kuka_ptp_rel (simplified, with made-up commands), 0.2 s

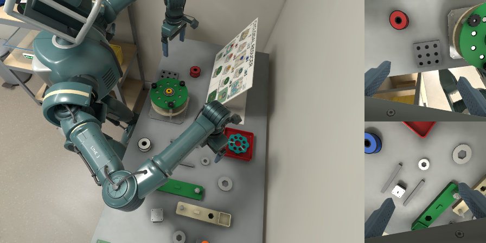R joints 101 60 -89 98 -83 101 6, 462 -319 181, 0 0 -100, 54 -84 0, 106. L joints 101 42 -77 114 106 -105 -144, 380 148 221, -1 0 -100, -63 -78 0, 110. Torso joints 373. Base. Camera 330 -622 883, 7 50 -86, 100 -8 3

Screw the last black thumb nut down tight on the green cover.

END
